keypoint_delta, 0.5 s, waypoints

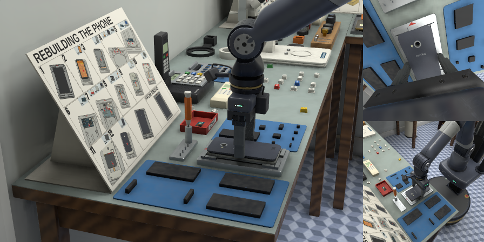R 124 500 1045, 0 100 0, 35 0 94, 72. Base. Camera 537, -1 39 92, 100 2 0

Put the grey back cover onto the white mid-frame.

R501502500502501505498501494 B500500500
